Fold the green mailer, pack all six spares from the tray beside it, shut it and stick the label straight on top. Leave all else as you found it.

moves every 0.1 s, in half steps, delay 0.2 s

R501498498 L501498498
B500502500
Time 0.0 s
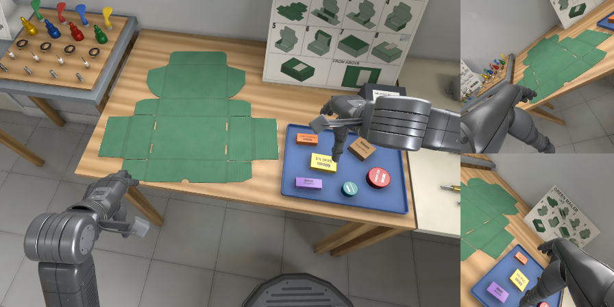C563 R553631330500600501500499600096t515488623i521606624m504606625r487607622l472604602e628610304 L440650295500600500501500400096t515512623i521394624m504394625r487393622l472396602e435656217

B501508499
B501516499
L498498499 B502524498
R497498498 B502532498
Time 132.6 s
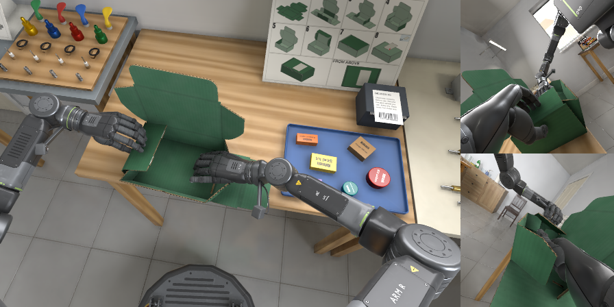C563 R482681324453587512418451531000t556604574i521588626m506588626r488591622l468597606e578627262 L433661338561577484425563520040t515481624i521426625m504425625r487425622l472424609e366643280

R500506500495498497500m496498498
R500504500493496493500m494499498
R501500503493494488500m494498497
R501498503493494486500m494496498
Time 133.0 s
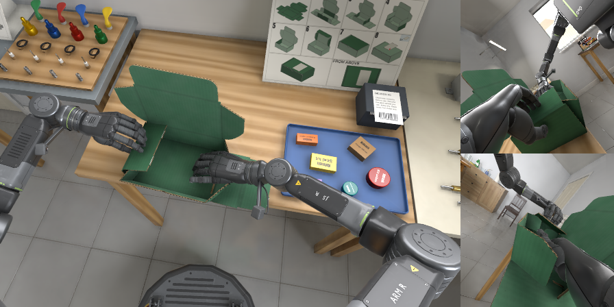C563 R482682323454588511417453530000t556604574i521588626m506590626r488591622l468597606e578625263 L433661337561577484425563520040t515481624i521426625m504424626r487425622l472424609e366643280

R500496504493494486500m496494499 Lm500500501
R501496503493496488500i501500499m499494501
R502496504495496490500m503494503 Lm501501500
R503498502m506493503 Lm501502500
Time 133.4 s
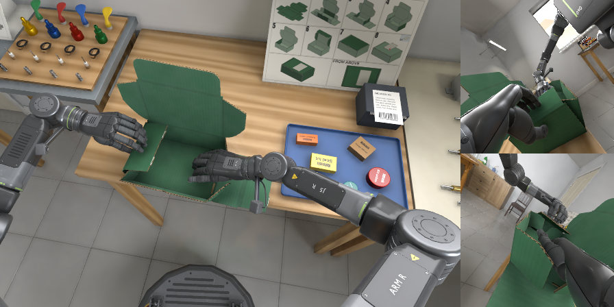C563 R482681324461592506412461529000t556604574i521588626m500588623r487591622l468597606e577619269 L433661338561578484425563520041t515481624i521426625m503423626r487425622l472424609e366643280

Rm506493503
Ri500500501m506495502 Lm500503499
Rm505497501
Rm502500499 Lm500504499
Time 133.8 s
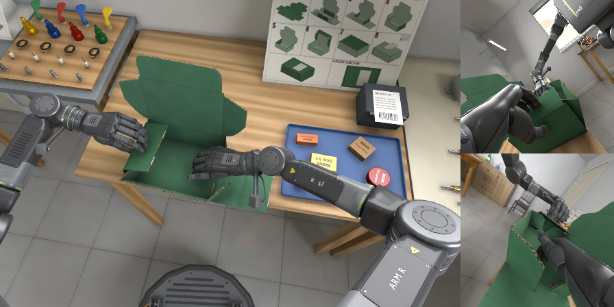C563 R482680325464593505411464528000t556604574i522588625m505586627r488591622l468597606e577617270 L433661338561577484425563520041t515481624i521426625m504423626r487425622l472424609e366643280

Rm498502497
R499508494498500499500m494505497 Lm500504499
R499508494500502504500m494503497 L498502499i500499500m500505499
R499508497503504509500m493502499
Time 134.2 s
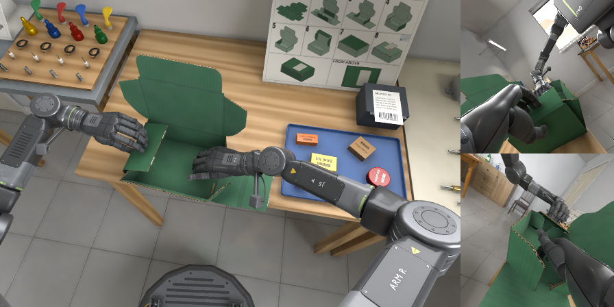C563 R482680324464593505411464528000t556604574i522588626m506588625r488591622l468597606e577618270 L433661338561577484425563520041t515481624i521426625m504423626r487425622l472424609e366643281

R499508497503506514500i499500500m495498500 L496502500m500505499
R500510496503506514500i499500499m501498502 Lm500506499
R500512496503506514500m504498502 L496502500
R499512497502504511500 Lm500506499
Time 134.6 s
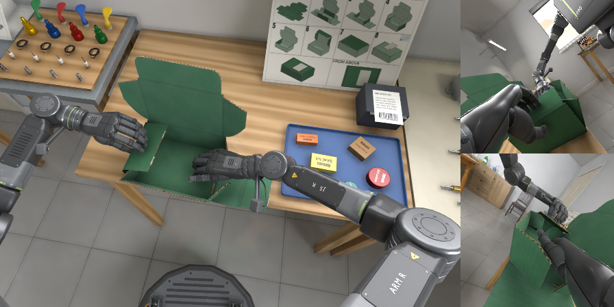C563 R482681324458591508414458530000t556604574i521588626m499590623r487591622l468597606e578623266 L433661338561577484425563520041t515481624i521425625m504424625r487425622l472424609e366643281

R498510499499502509500m505496501 Lm500506499
R500510500498502506500i500500501m505494501
Rm504492501 Lm500507499
Rm501492501
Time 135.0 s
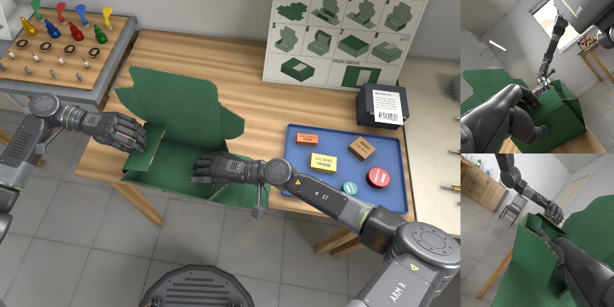C563 R482682324453587512418452531000t556604574i521588625m505590625r488591622l468597606e578627262 L433661338561577484425563520041t515481624i521425625m504425625r487425622l472424609e366643281

Rm498492500
Rm496492499
Rm494492498e497496508
R500510500m495493498e498480518
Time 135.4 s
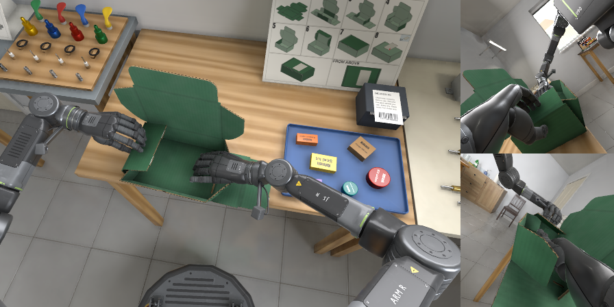C563 R482682324452587513419451531000t556604574i521588626m506588626r488591622l468597606e578627262 L433661338561577484425563520040t515481624i521425625m504425625r487425622l472424609e366643281

Rm496493497e498466525
Rm498495498e497464527 Lm501506499
Rm501496500e495466526
Rm505499502e494470525
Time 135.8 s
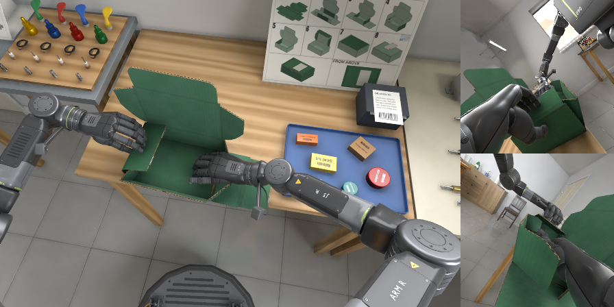C563 R481682323452587512419451531000t556604574i521588626m501586624r487591622l468597606e578621266 L432661338561577484425563520040t515481624i521425625m504426625r487425622l472424609e366643281

Rm506498503e494470525
Rm506498503e491472525
Rm505498503e489474524
Rm503499502e486474525 Lm500504499
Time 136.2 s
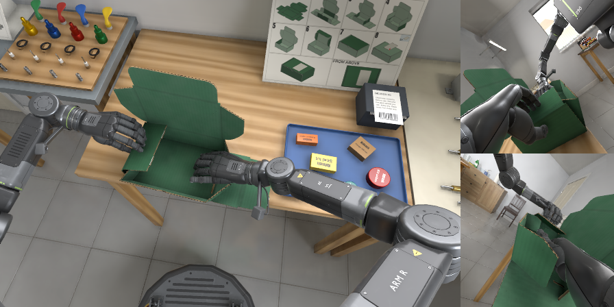C563 R482682324452587513419451531000t556604574i521588626m505588625r488591622l468597606e578615269 L433661338561577484425563520040t515481624i521425625m504426625r487425622l472424609e366643281

R497510498496498500500m499498500e485472526
Rm495497498e484472528 Lm500504500
Rm494499497e483470527
Rm494498497e482468529 Lm500504500
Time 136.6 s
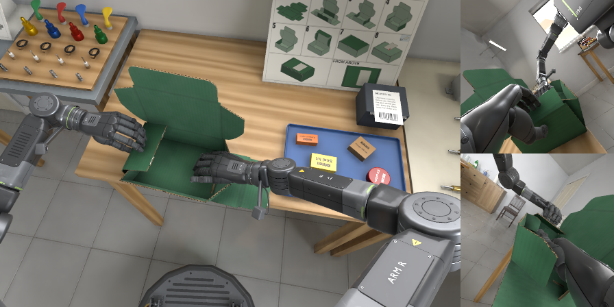C563 R482682324452587512419450531000t556604574i521588626m507589627r488591622l468597606e576609273 L433661338561577484425563520040t515481624i521425625m504426625r487425622l472424609e366643281

Rm495497498e479468529
Rm498496499e479468529
R502506504495498497500i501500499m502496502 Lm500504499
R502504504494496494500m505496503
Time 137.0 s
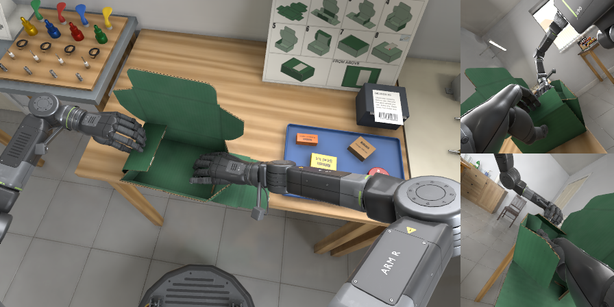C563 R482682323452587512418451531000t556604574i521588626m500588623r487591622l468597606e574603278 L433661338561577484425563520040t515481624i521425625m504426626r487425622l472424609e366643281

R501504503493496493500m506494503 Lm500503499
R500504500493496493500m506494503
R498504499494496491500m506495502
R497504498495494490500m504496501
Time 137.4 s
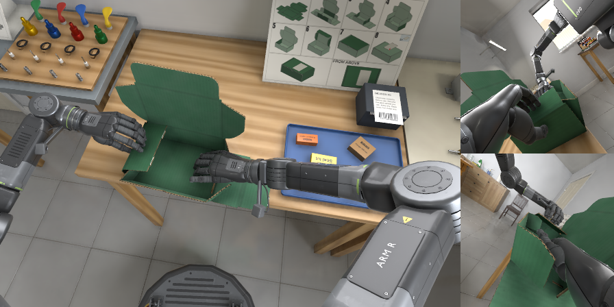C563 R482681324455589510417454530000t556604574i522588625m505588626r488591622l468597606e572598280 L433661338561578484425563520040t515481624i521425625m504426625r487425622l472424609e366643281

R495496497493494488500i499500501m500496499
R498486496492496483500m496496498
R495474497493504481500m494499497
R496466500494512480500m494501497
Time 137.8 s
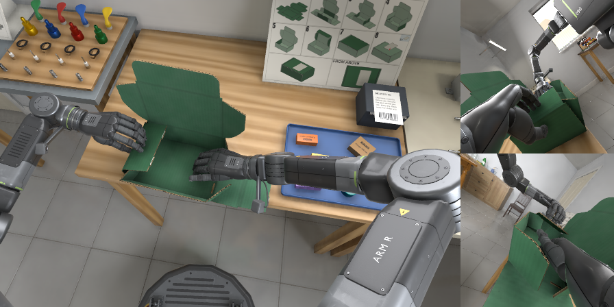C563 R482680324460591507413460529000t556604574i521588625m507587626r488591622l468598606e568592284 L433661338561577484425563520040t515481624i521425625m504426625r487425622l472424609e366643281

R493464496495522482500m498503500
R490464493495528482500m501502501
R488468490496530481500
R487470487496530481500m502500501
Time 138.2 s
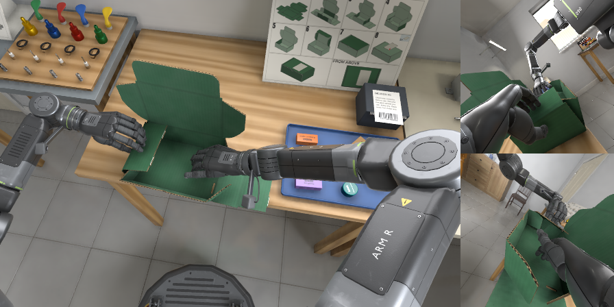C563 R482675324472596506413472540000t556604574i521588626m502587624r488591622l468598606e568584283 L432661338561577484425563520040t515481624i521425625m504426625r487425622l472424609e366643281

R485474486496530481500
R485476486495532482500 Lm500503500
R486478489493532486500
R488480490490532489500
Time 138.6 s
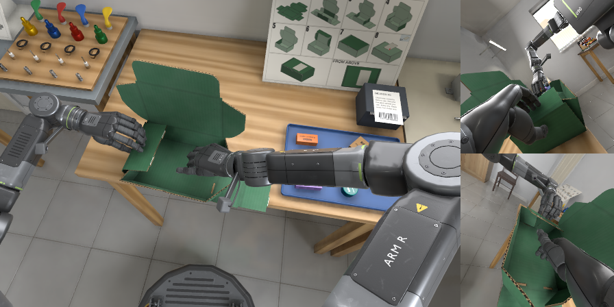C563 R480670322486599507420485558000t556604574i521588626m504588625r488591622l468598606e569584282 L433661338561578484425563520040t515481624i521425625m504426625r487425622l472424609e366643281

R488482490488532492500e475490517
R485484490488532492500
R484482492487532494500
R485482490485532493500
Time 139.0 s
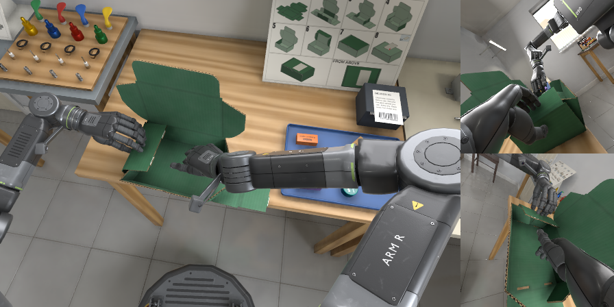C563 R478666320494600502434495575000t556604574i521588626m504588626r488591622l468598606e565583285 L432661338561577484425563520040t515481624i521425625m504426625r487425622l472424609e366643281

R485482490485532493500
R485484490487532491500
R482486491487532494500
R485486490487532494500
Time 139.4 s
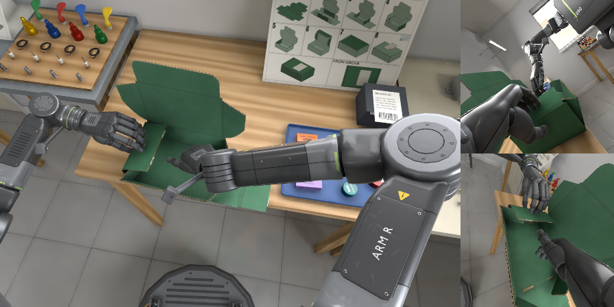C563 R475663318498600493453506588000t556604574i521588626m504588626r488591622l468598606e558581290 L432661338561577484425563520040t515481624i521425625m504426625r487425622l472424609e366643281

R483486489487532494500e458478518
R485486490487532491500 Le498498499
R482488491485532493500
R483496489485532493500
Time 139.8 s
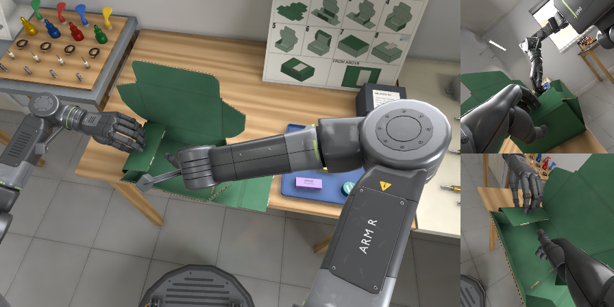C563 R472661316500599484474515595000t556604574i521588626m504588626r488591622l468598606e550577293 L432661338561577484425563520040t515481624i521425625m504426625r487425622l472424609e366642280

R485490493489530495500
R488494492490524493500
R491496492492520495500
R492498495495514497500
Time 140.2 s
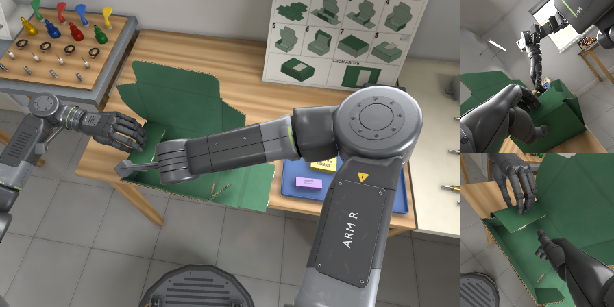C563 R468659314499597475495525597000t556604574i521588626m504588626r488591622l468598606e543577296 L432661338561577484425563520041t515481624i521425625m504425625r487425622l472424609e366643281

hold
hold
R501498498499500502500
hold
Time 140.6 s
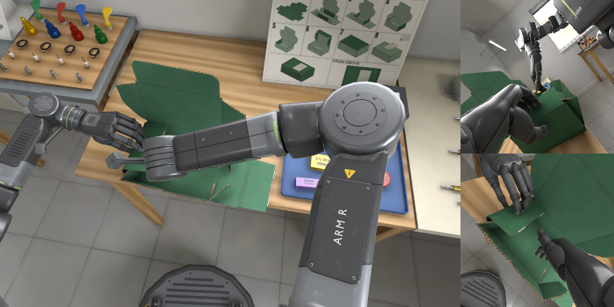C563 R467659313499596472503528596000t556604574i521588626m504588626r488591622l468598606e540577297 L432661338561577484425563520041t515481624i521425625m504425625r487425622l472424609e366643281

hold
R503500499i504542484m500554487r495553476l494521484
Ri506554472m500565477l492525480
R503502499498502499500i505538479l494519484
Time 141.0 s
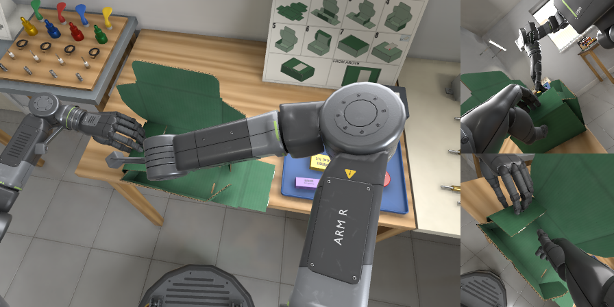C563 R467659313499596471503529596000t556604574i521590626m504590626r488594622l468598606e541577297 L432661338561577484425563520040t515481624i521425625m504425625r487425622l472424609e366643281

R502502501i502514489l497507492
R502502501i501507493r499502498l499503497 Lm499504499
Rl500499500
R503502499m500501499l499503496
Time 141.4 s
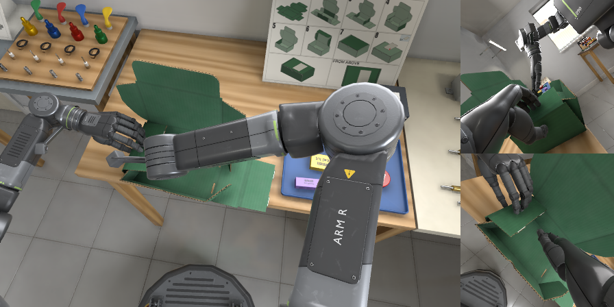C563 R467660314499596471504529596027t556604574i526639602m504652603r483644598l461620589e540577297 L432661338561577484425563520040t515481624i521425625m504425625r487425622l472424609e366643281

hold
R502502501 Lm500504500
R502504501497500501500 Lm501504500
R502512501497502501500e496504502
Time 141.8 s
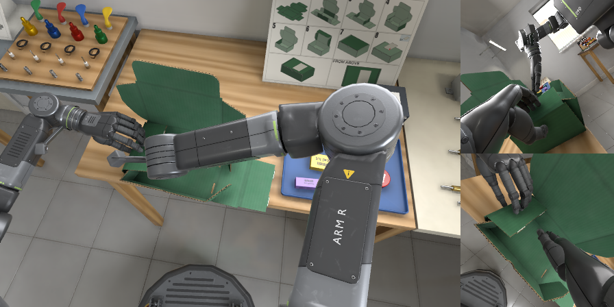C563 R467660314499596471504529595030t556604574i527644597m504654602r482645598l460623586e541578297 L432661338561577484425563520040t515481624i521425625m503426625r487425622l472424609e366643281

R502522501
R500528500
R500532500
R502530501500502500500
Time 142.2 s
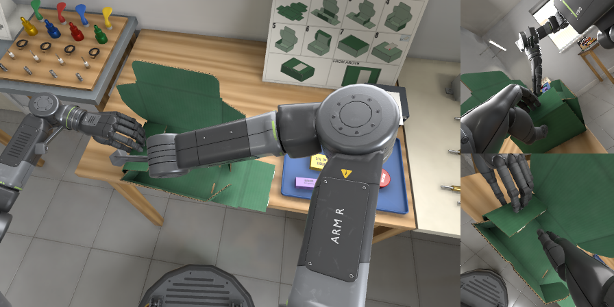C563 R467663314498595469505531595030t556604574i527644597m504654602r482645598l460623585e540579298 L432661338561577484425563520040t515481624i521425625m504426625r487425622l472424609e366643281

R503530502
R503528502
R502524501499500502500 Lm500503499
R500518500
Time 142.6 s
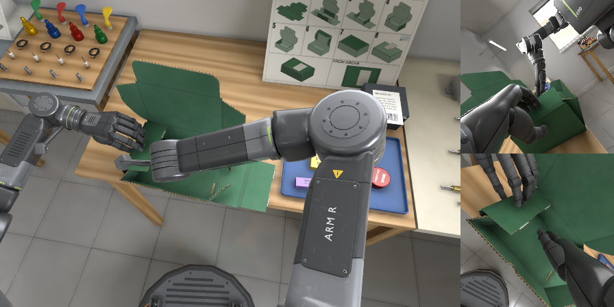C563 R467670315498595469506531595030t556604574i527644597m504654602r482645598l460623585e539584299 L432661338561577484425563520040t515481624i521425625m504426625r487425622l472424609e366643281

R502510501
R501506498
Lm500503500
hold
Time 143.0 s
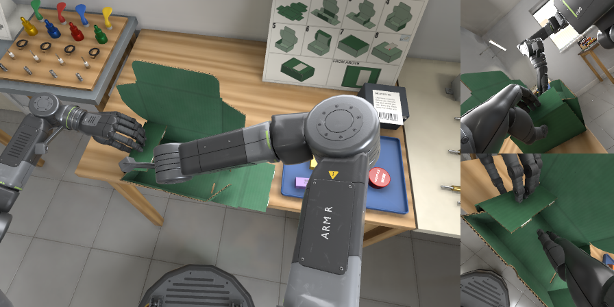C563 R467673315498595468506532595030t556604574i527644597m504654602r482645598l460623585e539586299 L432661338561577484425563520040t515481624i521425625m504426625r487425622l472424609e366643281

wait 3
R504496498
Lm501503500
hold
hold
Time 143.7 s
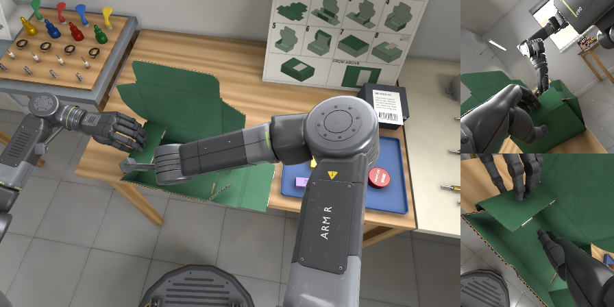C563 R467674315498595468506532595030t556604574i527644597m504654602r482645598l460623585e539586299 L432661338561577484425563520040t515481624i521425625m504426625r487425622l472424609e366643281

hold
R501490498
R502478497e499482497 Lm500503500
R502464497
R502456497
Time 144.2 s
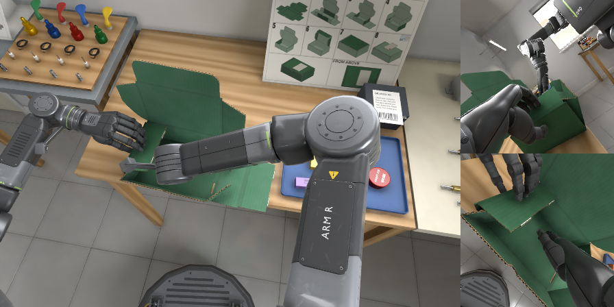C563 R467673315498595468506532595030t556604574i527644597m504654602r482645598l460623585e539585299 L432661338561577484425563520040t515481624i521425625m504426625r487425622l472424609e366643281

R500456496498502499500
R500458496
R500466496
R500474496
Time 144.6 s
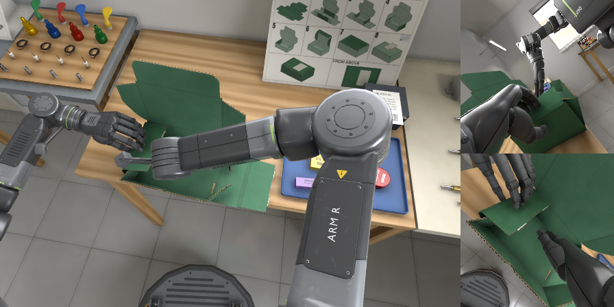C563 R467665314498595468507532594030t556604574i527644597m504654602r482645598l460623585e540580298 L432661338561577484425563520040t515481624i521425625m504426625r487425622l472424609e366643281

hold
R501494498
Lm500503499
hold
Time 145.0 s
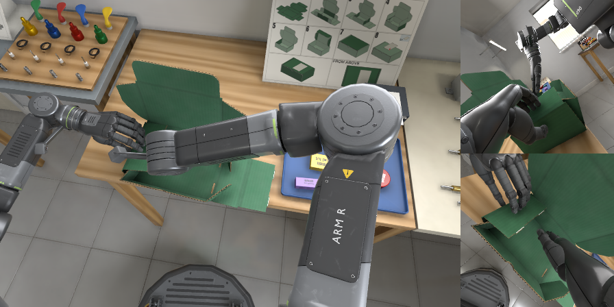C563 R467661314498595468507532594030t556604574i527644597m504654602r482645598l460623585e540578297 L432661338561577484425563520040t515481624i521425625m504426625r487425622l472424609e366643281

hold
Rt503498501i500498502
Rt518481512i498490511m500493507r501498502
Rt521453530i496481518m500479516r502489510l502497504
Rt499425544i495473521m500467519r504480517l505495507
Rt456411539i496474516m500466514r504476517l509488512 Lm500503500
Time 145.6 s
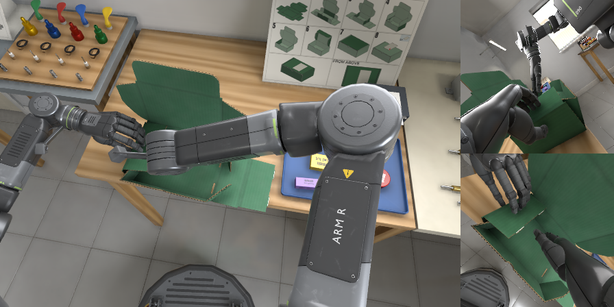C563 R467661314498595468507532594039t573585587i525634607m504645610r483641601l460622586e540578297 L432661338561577484425563520040t515481624i521425625m504426625r487425622l472424609e366643281

Rt445430521i498481510m500477508r503474514l509487512
Rt460459503m500486503l506491507
Rt483482497r501490503l503495504
Rt490493498m500497500l501497502
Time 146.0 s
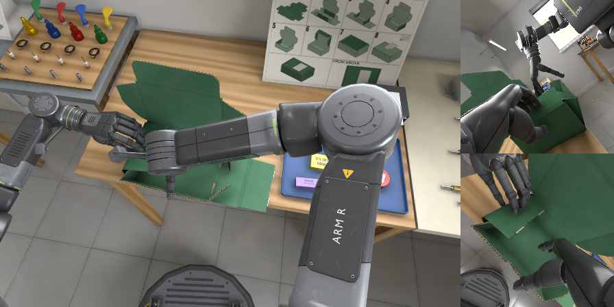C563 R467661314498595468507532594096t525494625i521606624m504609625r487610621l470608599e540578297 L432661338561577484425563520040t515481624i521425625m504426625r487425622l472424609e366643281

R501502498l501497502
R503508499
R502516501
R502524501
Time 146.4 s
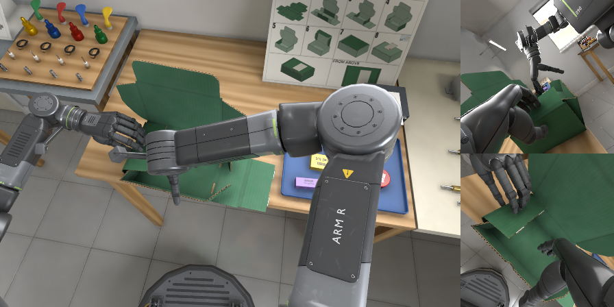C563 R467661314498595468507532594096t516488623i521606624m504606625r488607621l472605602e540579298 L432661338561577484425563520040t515481624i521425625m504425625r487425622l472424609e366643281

R502530501e492512505
R501534498
R501532498
R503530499
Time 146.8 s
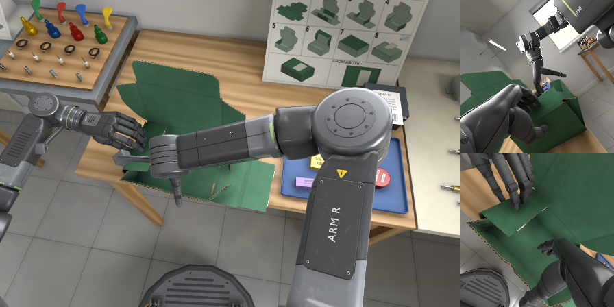C563 R467667315498595468507532594096t515488623i521606624m504606625r488607621l472604602e539581298 L432661338561577484425563520040t515481624i521425625m504426625r487425622l472424609e366643281

R504524500
R504518498
R502510497
Lm500503500
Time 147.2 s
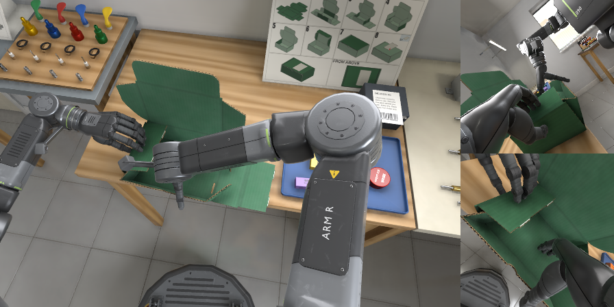C563 R467672315498595468507532594096t515487623i521606624m504606625r488607621l472604602e539585299 L432661338561577484425563520040t515481624i521425625m504426625r487425622l472424609e366643281

hold
Rt500502501
Rm500502501
Rt501508502
Rt502513502
Rt501510501
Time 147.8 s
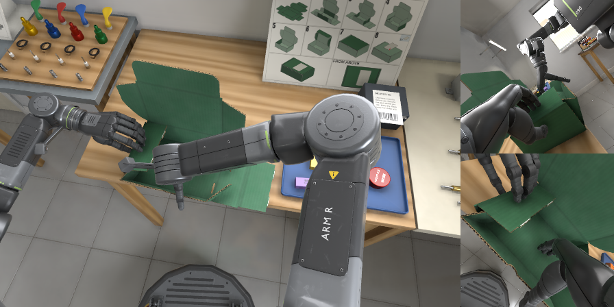C563 R467672315498595469507531595096t515486622i521606624m504605625r488607621l472604602e539585299 L432661338561577484425563520040t515481624i521425625m504426625r487425622l472424609e366643281

Rt500505500
Rm500503500
Rt500502499
Rt500504499m500505499
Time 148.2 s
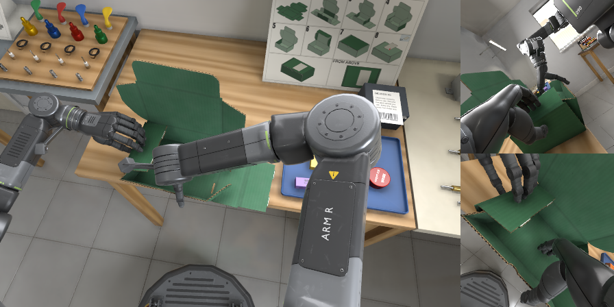C563 R467672315498595469507531595095t516496623i521606624m504605625r488607621l472604602e539585299 L432661338561577484425563520040t515481624i521425625m504426625r487425622l472424609e366643281

hold
Rt500503500 Lm501503500
Rt500502500
Rt500503500
Rt501505499
Rt501507499
Rt501507498 Lm500502499
hold
Rt500505498m500506499
Rt500505498
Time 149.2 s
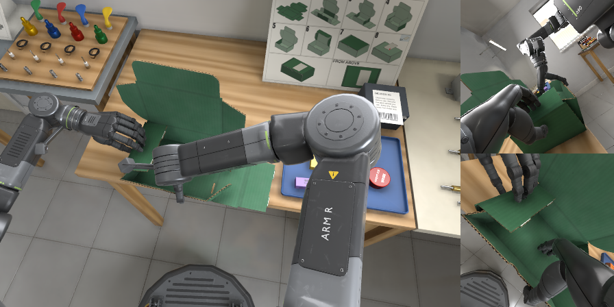C563 R467672315498595469507531595084t518506620i521606624m504606625r488607621l472604602e538585299 L432661338561578484425563520040t515481624i521425625m504426625r487425622l472424609e366643281

hold
hold
hold
hold
hold
Lm500502500
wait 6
Rt502510501
Rt502511501
Rt501509500
Rt500502500
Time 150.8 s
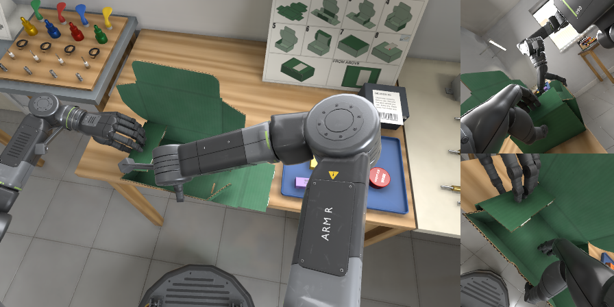C563 R467672314498595469507531595076t519516620i521606624m504607624r488607621l472604602e538585299 L432661338561578484425563520040t515481624i521425625m504426625r487425622l472424609e366643281

Rm500506499 Lm501502501
Rt500501500m500508499
Rt500503500
hold
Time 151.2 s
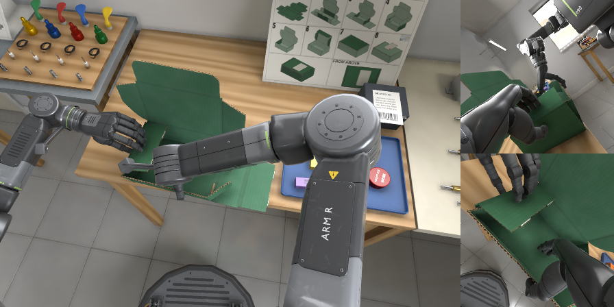C563 R467672315498595469507531595073t519518619i521606624m504606624r488607621l472604602e538585299 L432661338561578484425563520040t515481624i521425625m504426626r487425622l472424609e366643281

hold
R503504499 Lm500501499
R502504501493500500500
R502502504490500501500
R502502504487500501500
R502500504484500502500
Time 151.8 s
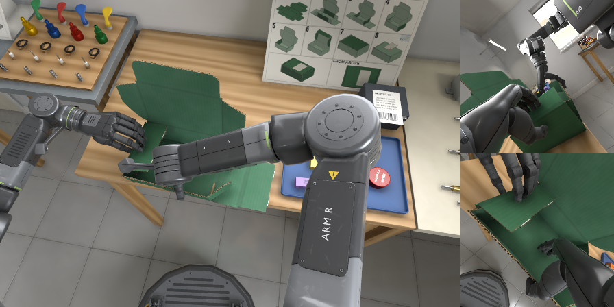C563 R467672315498595468507532594072t519519620i521606624m504607624r488607621l472604602e538585299 L432661338561578484425563520040t515481624i521425625m504426625r487425622l472424609e366643281

R502500504483500501500
R504500505483500501500 Lm500501500
R504502505483500501500
R502500504482500502500
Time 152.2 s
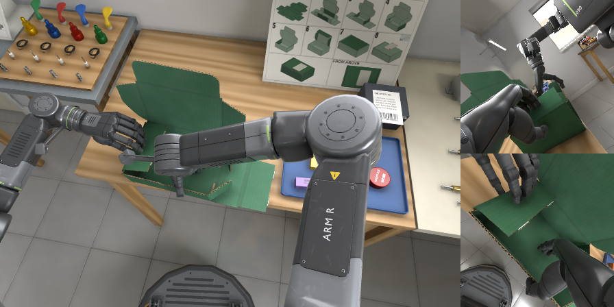C563 R467671315498592460507540592071t519520620i521606624m504606624r488607621l472604602e539585299 L432661338561578484425563520040t515481624i521425625m504426625r487425622l472424609e366643281

R502500504482498502500
R502500504484498502500
R502502504487500501500
R503504502487500501500
